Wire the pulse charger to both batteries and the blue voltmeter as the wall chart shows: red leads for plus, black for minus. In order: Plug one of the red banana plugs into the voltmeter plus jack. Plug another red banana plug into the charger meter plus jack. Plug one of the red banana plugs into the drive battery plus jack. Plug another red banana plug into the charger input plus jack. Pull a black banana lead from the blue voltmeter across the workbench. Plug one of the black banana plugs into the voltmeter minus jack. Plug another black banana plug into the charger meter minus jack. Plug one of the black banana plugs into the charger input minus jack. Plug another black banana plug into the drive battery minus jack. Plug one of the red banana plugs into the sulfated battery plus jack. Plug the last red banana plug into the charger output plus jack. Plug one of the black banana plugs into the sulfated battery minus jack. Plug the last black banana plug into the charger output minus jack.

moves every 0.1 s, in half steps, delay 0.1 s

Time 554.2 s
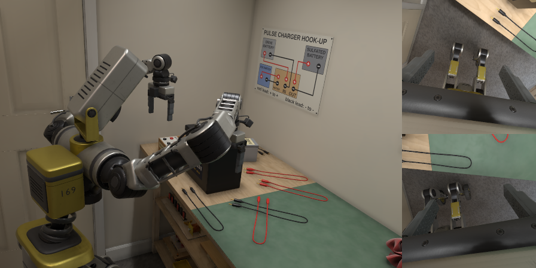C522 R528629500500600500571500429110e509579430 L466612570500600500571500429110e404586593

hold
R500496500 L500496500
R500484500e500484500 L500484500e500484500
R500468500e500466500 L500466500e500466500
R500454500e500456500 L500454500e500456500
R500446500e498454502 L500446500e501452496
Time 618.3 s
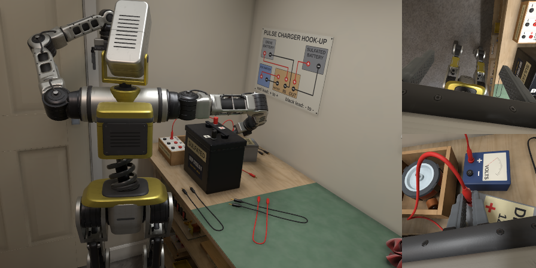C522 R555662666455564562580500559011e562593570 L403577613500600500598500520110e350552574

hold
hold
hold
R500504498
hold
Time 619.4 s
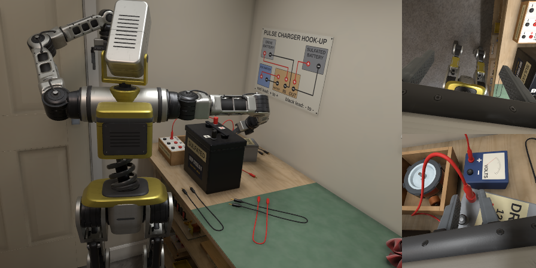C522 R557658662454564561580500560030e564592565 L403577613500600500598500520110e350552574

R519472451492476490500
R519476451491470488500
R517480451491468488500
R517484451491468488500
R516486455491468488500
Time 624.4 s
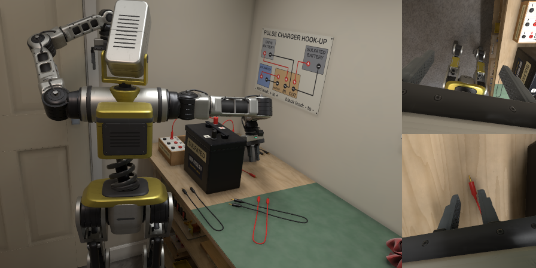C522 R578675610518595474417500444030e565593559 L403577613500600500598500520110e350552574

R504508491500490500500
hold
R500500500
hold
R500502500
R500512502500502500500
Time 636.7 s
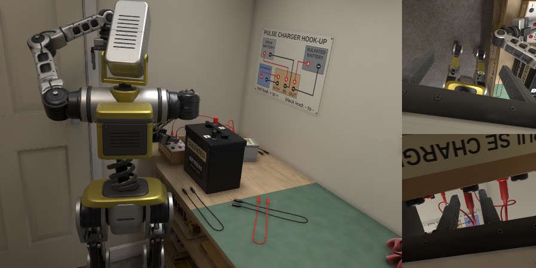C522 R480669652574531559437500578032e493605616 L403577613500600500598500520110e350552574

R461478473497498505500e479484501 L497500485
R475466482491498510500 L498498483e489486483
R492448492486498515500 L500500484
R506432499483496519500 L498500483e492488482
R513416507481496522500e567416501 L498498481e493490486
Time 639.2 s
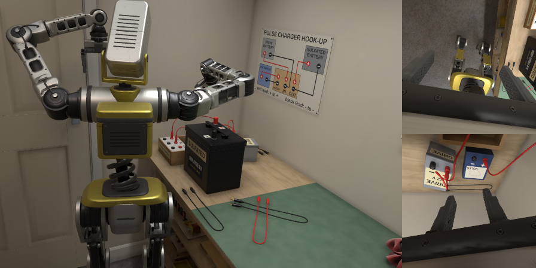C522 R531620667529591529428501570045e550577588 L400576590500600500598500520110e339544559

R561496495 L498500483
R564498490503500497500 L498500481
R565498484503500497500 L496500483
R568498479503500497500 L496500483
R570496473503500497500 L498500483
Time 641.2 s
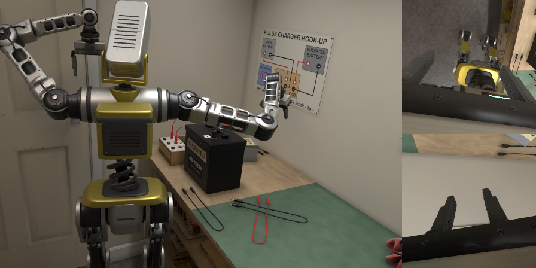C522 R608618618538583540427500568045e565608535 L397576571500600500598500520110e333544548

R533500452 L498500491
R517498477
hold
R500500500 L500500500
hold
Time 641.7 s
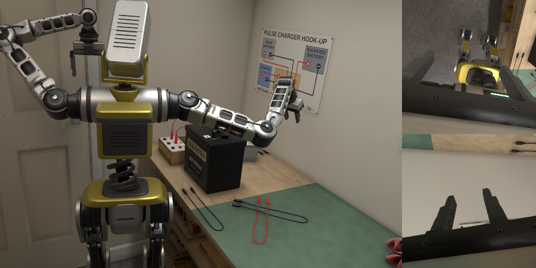C522 R614618609538583541427500568045e564609531 L397576569500600500598500520110e332544547

hold
Re501490494
Re504476484
Re503466478
Re503462478
Re501460478
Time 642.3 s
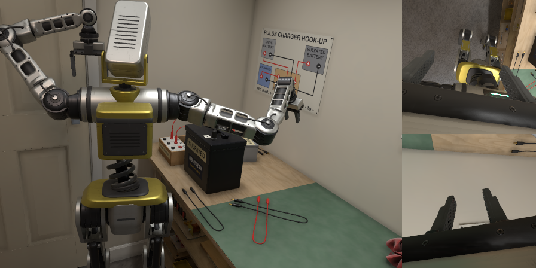C522 R614618609538583541427500568045e565605528 L397576569500600500598500520110e332544547

Re500460482
Re500458484
Re500456484
Re499458485
Re496456489 Le500500500
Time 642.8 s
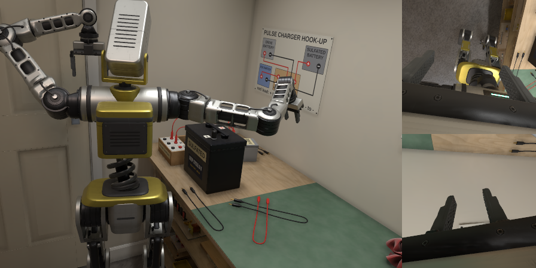C522 R614618609538583541427500568045e565593523 L397576569500600500598500520110e332544547

Re496452491
Re494452492
Re493450494
Re492452498
Re490450500
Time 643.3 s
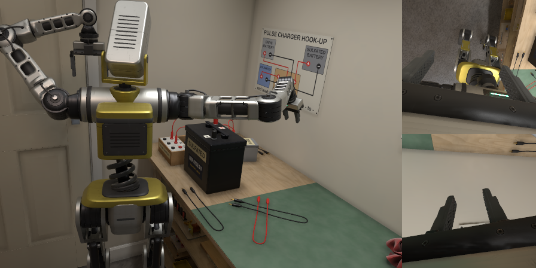C522 R614618609538583541427500568045e563581521 L397576569500600500598500520110e332544547

Re489452502
Re488450506
Re488450508
Re487454511
hold
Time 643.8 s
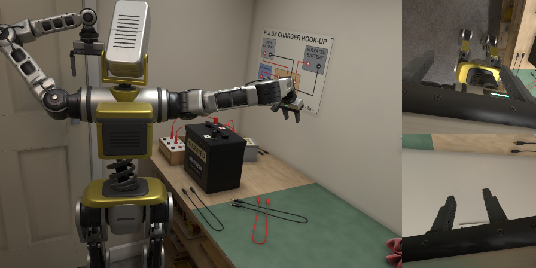C522 R614618609538583541427500568045e560567522 L397576569500600500598500520110e332544547

hold
hold
hold
hold
B500500503
B500500515
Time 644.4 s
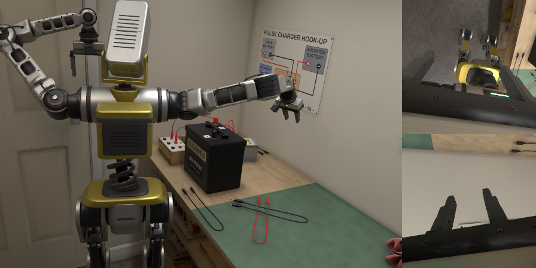C522 R614618609538583541427500568045e559564523 L397576569500600500598500520110e332544547

B500500532
R497500503 L498500500 B500500549
B500500559
B500500561
R500500500 B500500555
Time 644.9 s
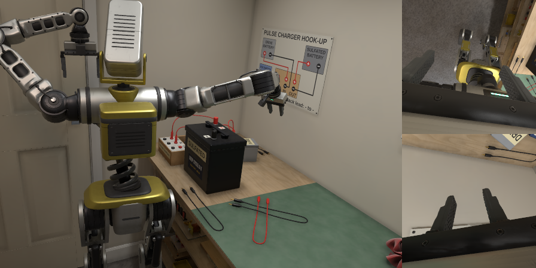C522 R597618635531583546417500556045e558564539 L390576562500600500594500535110e330544533

B500500543
B500500525
R502500498 B502500508
R505500497 L502500500 B510500500
B522500499
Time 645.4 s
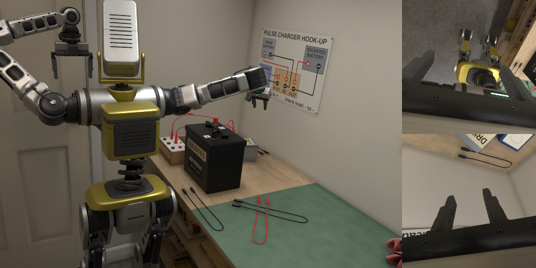C522 R584618652526583549412500547045e554564555 L385576556500600500589500545110e329544518

B535500500
B546500500
B554500500
B560500500
B563500500
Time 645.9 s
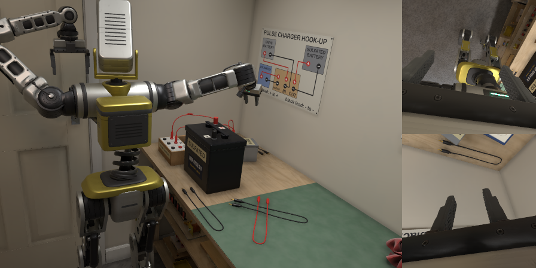C522 R574618672526583549412500547045e545564572 L375576577500600500589500545110e320544536

B565500500
B563500500
B559500500
B553500500
B545500500
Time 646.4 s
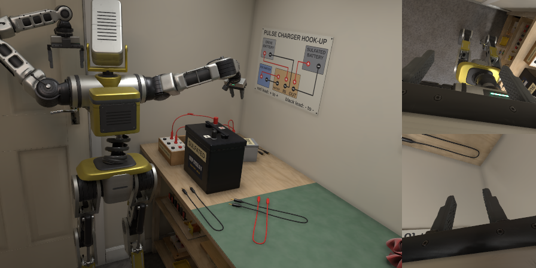C522 R559618702526583549412500547045e530564602 L360576607500600500589500545110e305544566

B534500500
B522500500
B510500500
hold
hold
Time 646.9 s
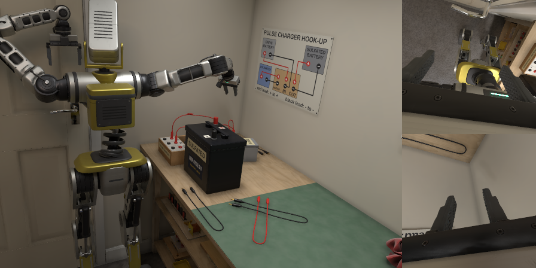C522 R553618714526583549412500547045e523564617 L354576619500600500589500545110e297544581

hold
hold
hold
hold
R510520509
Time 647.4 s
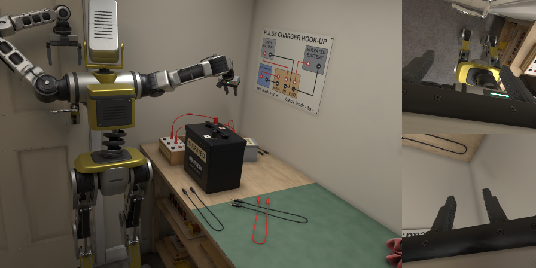C522 R553618714526583549412500547045e523564617 L354576619500600500589500545110e297544581

R520540519498500502500
R530560529
R536572533496500501500
R534580532496500501500
R532582530496500501500
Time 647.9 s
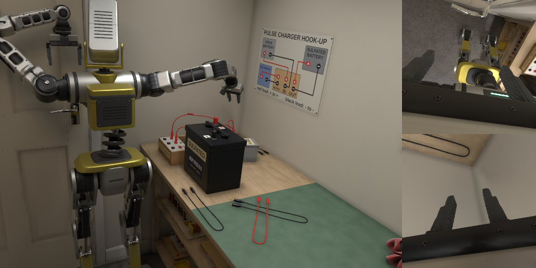C522 R560632720525585547412500547045e524570625 L354576619500600500589500545110e297544581

R532582530498500502500
R530582529
R528582529
R525580526500500500500
R520564521
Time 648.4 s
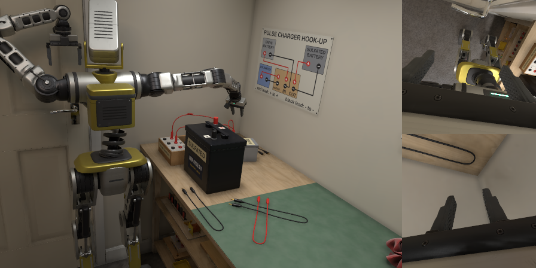C522 R568655728524586546412500547045e524583641 L354576619500600500589500545110e297544581

R513544513
R507522506
hold
hold
hold
R500506500 L500504500
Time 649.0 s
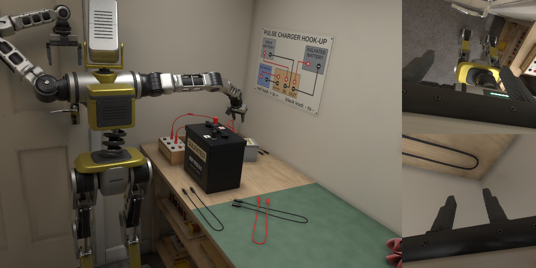C522 R570663731524586546412500547045e521589649 L354576619500600500589500545110e297544581

R500518500e500520500 L500518500e500518500
R500534500e500538498 L500534500e500536500
R500546500e500546500 L500546500e500546500
R502548500e500546502 L500548500e498546500
R500544500e500544502 L500544500e500544500
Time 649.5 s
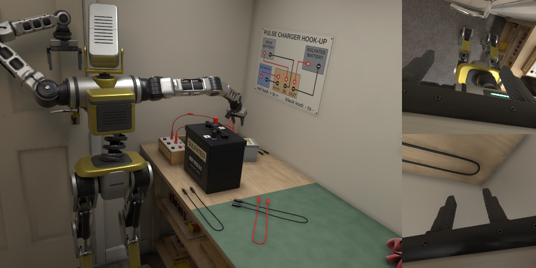C522 R570670730524586546412500547045e521596649 L354583619500600500589500545110e297550581

R500532500e501538496 L500532500e502538500
R500516498 L500516500
hold
hold
hold
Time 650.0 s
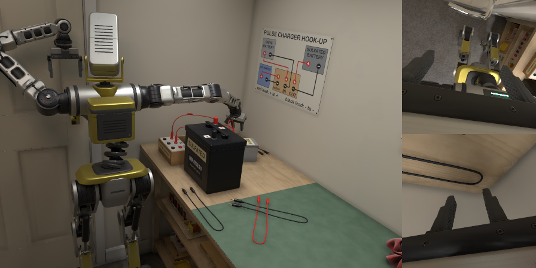C522 R570676730524586546412500547045e521603648 L354589619500600500589500545110e297558581

hold
R501510504
R502520509
R501530513500500498500
R503536513
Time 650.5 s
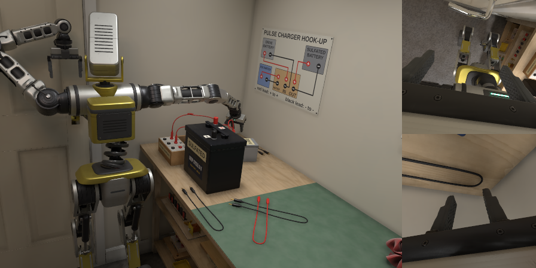C522 R571679732524586546412500547045e520604650 L354590619500600500589500545110e297558581

R504538511502500498500
R502536509
R503538507
R501538506
R501532504
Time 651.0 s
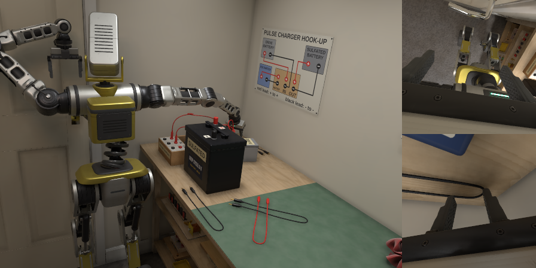C522 R571690734525585547412500547045e516611658 L354590619500600500589500545110e297558581

R502520500
R502510500
hold
hold
hold
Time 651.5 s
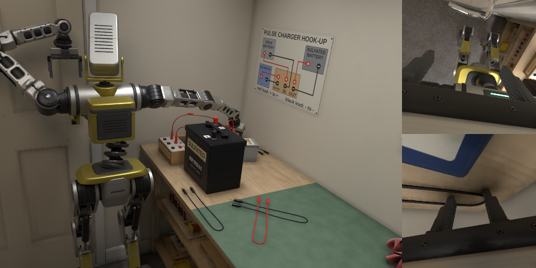C522 R571693734525585547412500547045e513616661 L354590619500600500589500545110e297558581

R498504500
R500508500
hold
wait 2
R498506500500500500460
R498504500500500500460
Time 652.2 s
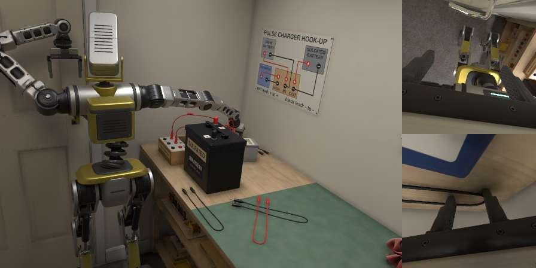C522 R571693734525585547412500547046e513617661 L354590619500600500589500545110e297558581

R498504502498500500468
hold
hold
hold
hold
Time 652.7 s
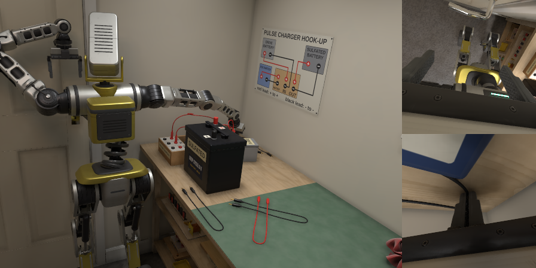C522 R571693734525585546412501547003e513616661 L354590619500600500589500545110e297558581

hold
hold
R500498502 L502496500
R500488502e500486502 L502484500e500484500
R502468500e498470502 L500468500e500466500
R502452498e500454500 L500454500e500454500
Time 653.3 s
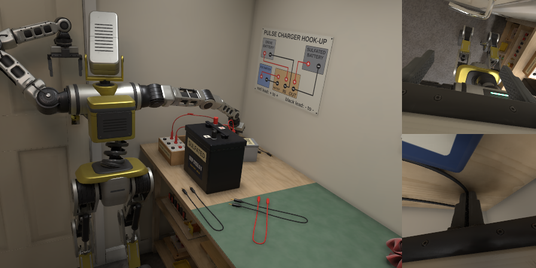C522 R571690735525585546412500547003e513613661 L354586619500600500589500545110e297554581

R500446498e505444495 L500446500e502452500
R500448500e505446495 L500448500e502454500
R500450500e503452497 L500452500e502456500
R498458500e500458500 L500458500e500458500
R500462500e498460502 L500462502e500458500
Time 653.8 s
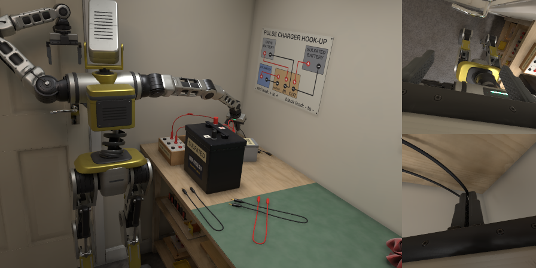C522 R571677734525585546412500547003e514601660 L354573619500600500589500545110e298544581

R500470502e495470505 L500470502e496462499
R500484500 L500484500
hold
hold
hold
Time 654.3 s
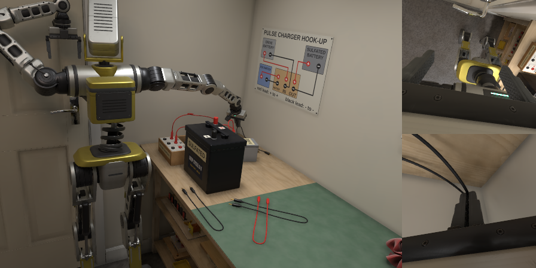C522 R571673734525585546412500547003e514595660 L354569619500600500589500545110e297537581

R500498500
hold
hold
hold
hold
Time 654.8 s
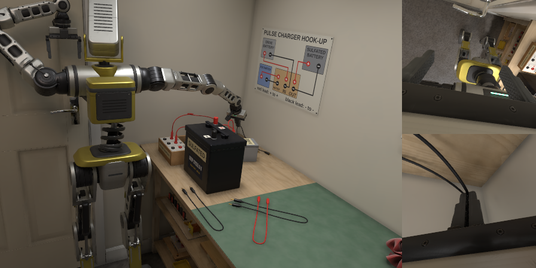C522 R571672734525585546412501547003e514595660 L354568619500600500589500545110e297537581

R500496500
R501486496
R500472492
R499456485502502502500
R500446484502504502500
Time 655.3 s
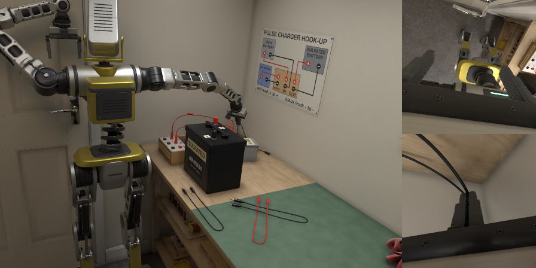C522 R571668733525585546412501547003e516591658 L354568619500600500589500545110e297537581

R500442484
R499442485500502500500
R499440485500502500500
R500440484500504500500
R502442484
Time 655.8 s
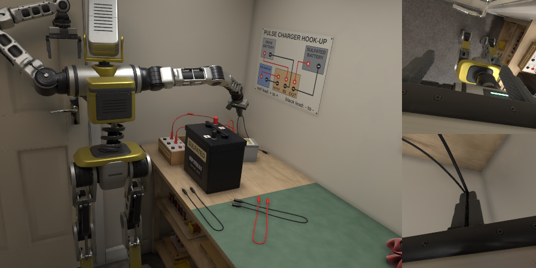C522 R571653729526585546413500550003e522581647 L354568619500600500589500545110e297537581

R501442486500502500500
R501442486500502500500e509482469
R501442486500504502500
R501442486
R501444488500502500500
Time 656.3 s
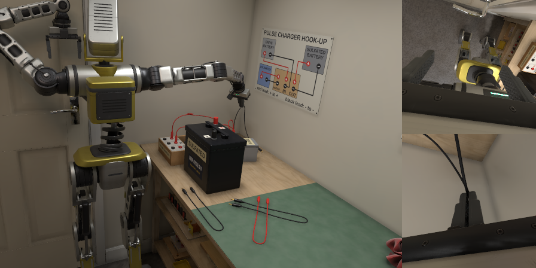C522 R572637725527585545415499552002e525574638 L354568619500600500589500545110e297537581

R501442488500504500500
R501442486
R501442486500504500500
R501442488
R501440488500504500500
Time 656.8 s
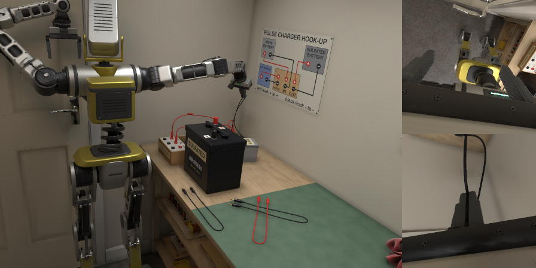C522 R572621721529585544417500555002e525569632 L354568619500600500589500545110e297537581

R501440488
R503440488500504500500e500490490
R503442488
R502442490500504500500
R502442490500504500500
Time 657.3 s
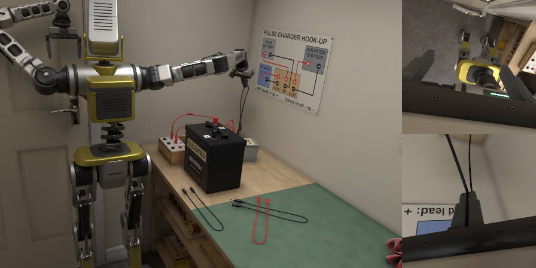C522 R572605718530585544418499557002e525565629 L354568619500600500589500545110e297536581

R500442490500504500500
R500442490
R502440490500504500500
R502444490
R502456492500502500500
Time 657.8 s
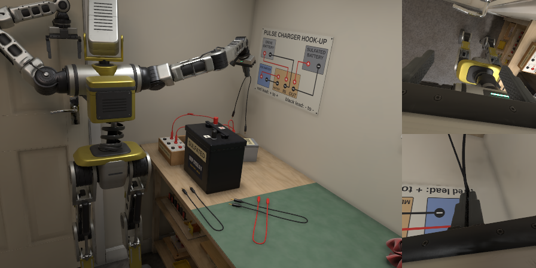C522 R573589715532585542420500561002e523560629 L354568619500600500589500545110e297536581

R501470494500502500500
R500484498
hold
hold
hold
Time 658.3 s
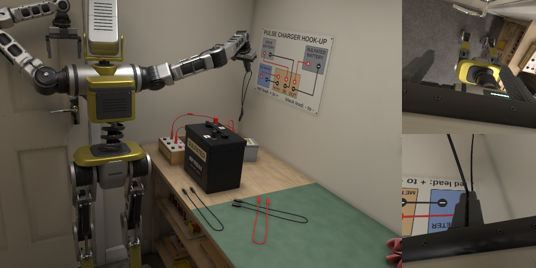C522 R573583714532585542421500561002e522557630 L354568619500600500589500545110e297536581

hold
hold
hold
B498500500
B490500500
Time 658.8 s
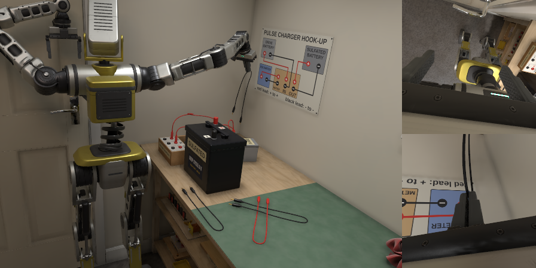C522 R573583714532585542421500561002e522557630 L354568619500600500589500545110e297536581

B479500500
B467500500
B456500500
B447500500
B441500500
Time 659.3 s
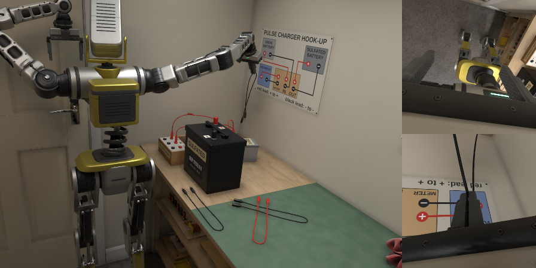C522 R580583700532585542421500561002e528557619 L361568605500600500589500545110e303536569

B437500500
B435500499
B435500499
B438500500
B444500500
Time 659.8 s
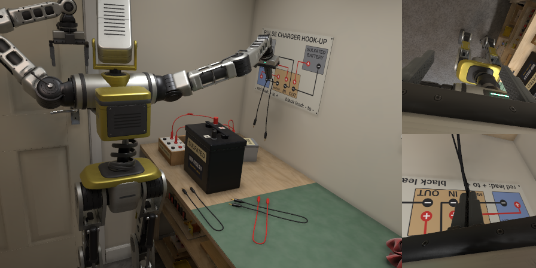C522 R597583666532585542421499561002e546557582 L379568571500600500589500545110e321536533

B453500500
B462500500
B473500500
B485500500
hold
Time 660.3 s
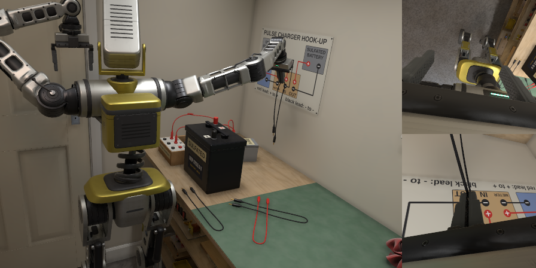C522 R606583649532585542421499561002e554557567 L387568554500600500589500545110e329536517

hold
hold
hold
hold
hold
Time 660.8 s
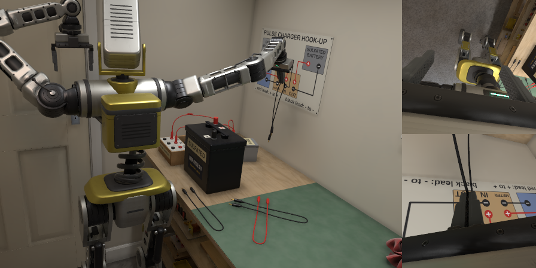C522 R606583650532585542421500561002e554557566 L387568554500600500589500545110e330536517

hold
hold
hold
hold
hold
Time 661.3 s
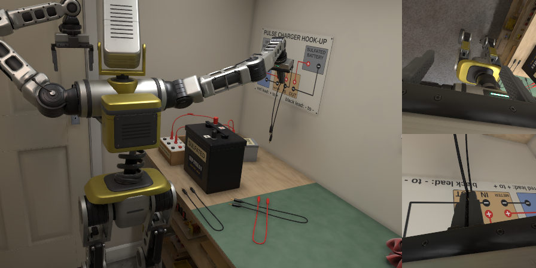C522 R606583650532585542421500561002e554557566 L387568554500600500589500545110e330536516

hold
hold
hold
hold
hold
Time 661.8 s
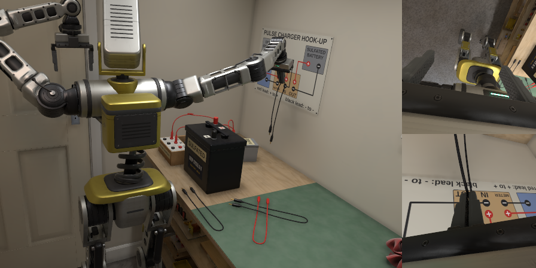C522 R606583650532585542421500561002e554557566 L387568554500600500589500545110e330536516

hold
hold
hold
hold
hold
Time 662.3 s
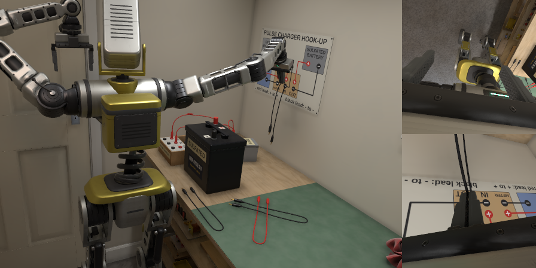C522 R606583650532585542421500561002e554557566 L387568554500600500589500545110e330536516

hold
hold
hold
hold
hold
